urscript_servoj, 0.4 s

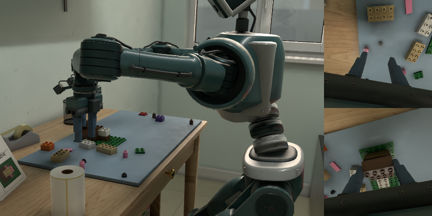R joints 89 2 -93 58 -89 86 -123, 541 22 83, 0 0 -100, 0 -100 0, 63. L joints 105 53 -109 111 -84 80 -134, 430 229 102, 0 0 -100, -17 -98 0, 48. Torso joints 300. Base. Camera -134 1160 449, 32 -92 -23, -94 -34 4
servoj([1.5535, 0.0293, -1.6313, 1.0182, -1.5469, 1.5088, -2.1489]) # right
rq_move(110) # right
servoj([1.8240, 0.9209, -1.9005, 1.9325, -1.4702, 1.3969, -2.3396]) # left
rq_move(145) # left
set_torso([0.300])
set_base([0.000, 0.000, 0.0000])

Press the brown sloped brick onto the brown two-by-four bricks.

servoj([1.5509, 0.0256, -1.6350, 1.0157, -1.5473, 1.5130, -2.1388]) # right
rq_move(133) # right
